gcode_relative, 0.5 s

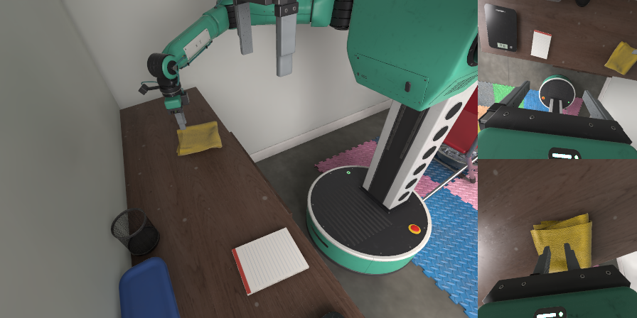R 742 -311 897, 1 0 -100, -27 -96 -1, 28. L 613 96 1214, 1 1 -100, 0 -100 -1, 110. Camera 782 423 1342, -22 -70 -68, -91 40 -12

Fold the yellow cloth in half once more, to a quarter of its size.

T1 G91 G1 X-39.6 Y-54.4 Z1.0 A-0.2 B-0.2 C0.5 S28.2
T2 G91 G1 X-0.4 Y-0.8 Z-0.2
